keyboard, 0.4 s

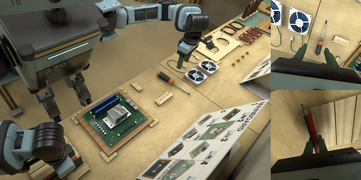R -179 669 225, 0 100 0, -68 0 74, 18. L 274 589 708, 0 100 0, -65 0 -76, 59. Base. Camera 721, 6 75 66, 100 -8 0

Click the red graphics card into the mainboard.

R> r9 w2 x18
